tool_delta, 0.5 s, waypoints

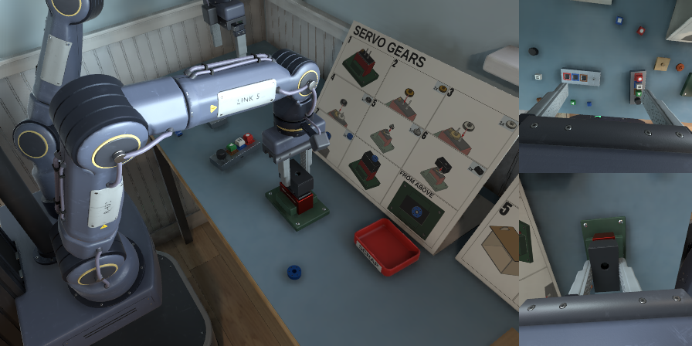R 25 572 591, 0 100 0, -86 0 -52, 36. L -108 454 901, 0 100 0, 53 0 -85, 110. Base. Camera 662, -6 69 72, 100 8 0

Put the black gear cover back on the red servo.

R500500503500500500490 L500500500500500500500
